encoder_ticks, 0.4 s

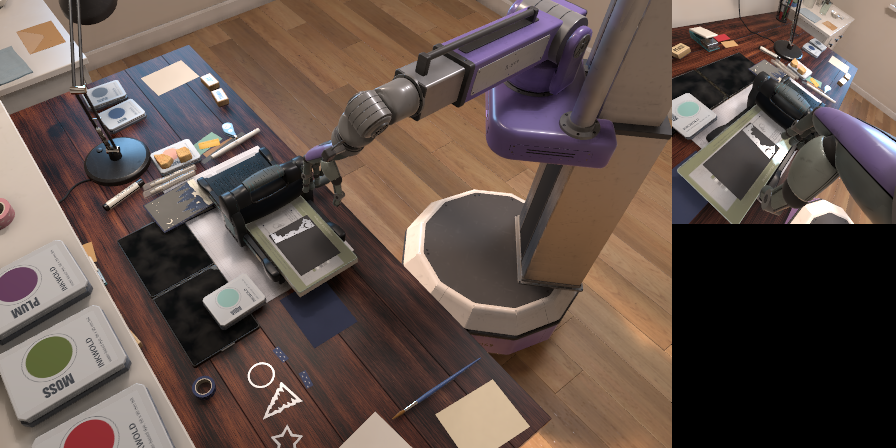R joints -51 98 95 -23 -85 90, 498 455 195, -6 30 -95, 81 -54 -22, 69, tips 15 5 122, 21 90 123, 4 90 123, -13 90 120, -27 90 104. Torso joints 580. Camera 339 1228 1084, 10 -61 -78, -99 -16 -1
1470,3161,95,1781,1083,3067,69,15,5,122,21,90,123,4,90,123,-13,90,120,-27,90,104,580

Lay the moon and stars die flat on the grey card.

done
